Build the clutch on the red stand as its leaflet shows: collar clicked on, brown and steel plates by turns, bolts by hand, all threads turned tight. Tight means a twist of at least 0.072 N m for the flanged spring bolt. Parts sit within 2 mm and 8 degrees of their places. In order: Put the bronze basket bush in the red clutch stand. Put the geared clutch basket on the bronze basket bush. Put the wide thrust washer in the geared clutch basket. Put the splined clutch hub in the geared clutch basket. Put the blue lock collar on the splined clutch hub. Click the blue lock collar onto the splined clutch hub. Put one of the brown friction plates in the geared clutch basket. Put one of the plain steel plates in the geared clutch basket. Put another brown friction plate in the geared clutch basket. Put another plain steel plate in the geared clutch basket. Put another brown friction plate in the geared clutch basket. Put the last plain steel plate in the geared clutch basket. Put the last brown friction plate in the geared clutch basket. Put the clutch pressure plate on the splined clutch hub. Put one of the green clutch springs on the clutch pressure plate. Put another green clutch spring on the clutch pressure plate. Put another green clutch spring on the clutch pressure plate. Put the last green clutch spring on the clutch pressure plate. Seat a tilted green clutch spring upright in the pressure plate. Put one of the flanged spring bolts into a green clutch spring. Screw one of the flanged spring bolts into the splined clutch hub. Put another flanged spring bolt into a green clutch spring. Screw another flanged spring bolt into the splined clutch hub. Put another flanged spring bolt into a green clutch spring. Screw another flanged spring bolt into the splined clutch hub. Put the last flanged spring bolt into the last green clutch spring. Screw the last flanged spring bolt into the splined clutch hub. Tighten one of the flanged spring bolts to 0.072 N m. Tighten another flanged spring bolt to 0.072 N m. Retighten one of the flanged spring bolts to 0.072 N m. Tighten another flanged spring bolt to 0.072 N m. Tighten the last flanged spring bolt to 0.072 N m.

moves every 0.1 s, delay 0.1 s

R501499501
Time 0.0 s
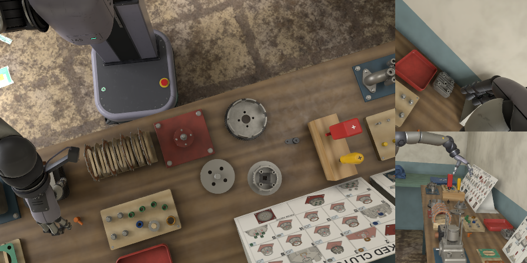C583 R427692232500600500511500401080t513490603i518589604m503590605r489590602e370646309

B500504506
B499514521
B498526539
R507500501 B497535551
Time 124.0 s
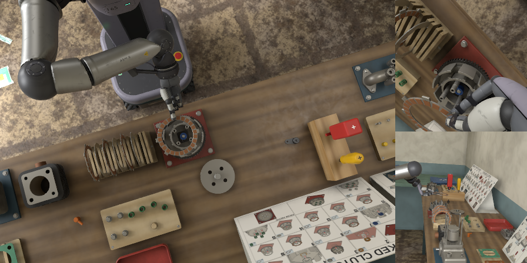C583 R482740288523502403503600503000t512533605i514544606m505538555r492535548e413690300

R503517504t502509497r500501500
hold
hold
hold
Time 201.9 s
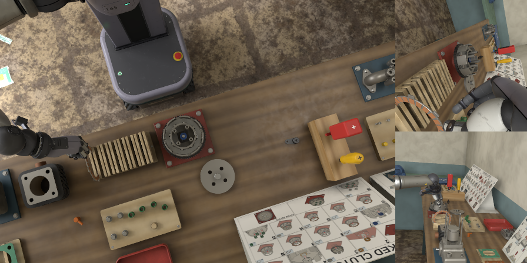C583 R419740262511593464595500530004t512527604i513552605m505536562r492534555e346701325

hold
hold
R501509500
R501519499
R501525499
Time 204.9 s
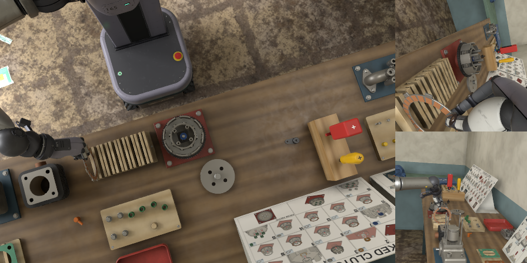C583 R419742261511593464595500530000t513533605i514544606m506537554r492535549e346701324

R507460503499498504500
R517480507498494510500
R526498510496490516500e518485484
R531507512495488519500
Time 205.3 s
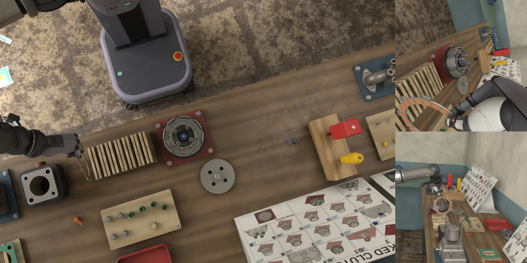C583 R421727262508593463594505533000t512533605i514544606m506537554r492535549e349696323

R532509513494487520500
R532508514493487519500
R531507514492487519500
R531506514492487519500
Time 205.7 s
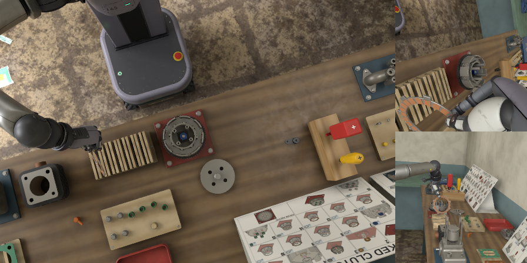C583 R431730266493590457585528545000t512533605i514544606m506537554r492535549e357690317

R531505514491487518500
R531504514490486517500
R530504514489486516500e533483489
R529503514488486516500e533485490
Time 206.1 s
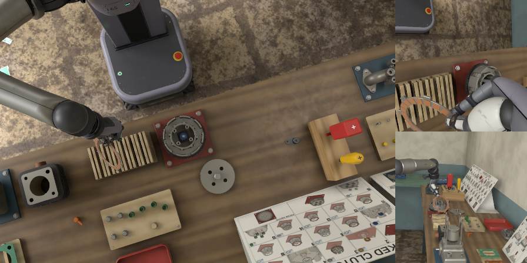C583 R441732270482582445568550553000t512533605i514544606m506537554r492535549e368682312

R529502514487486515500
R528502514486486514500
R528502514486486513500
R527502514485485512500
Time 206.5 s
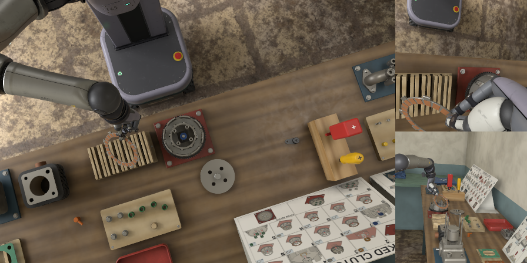C583 R450733275479569430548569554000t512533605i514544606m506537554r492535549e380677309

R527502514484485511500
R526502513484485510500
R526503513483485510500e532489502
R525506513483485509500
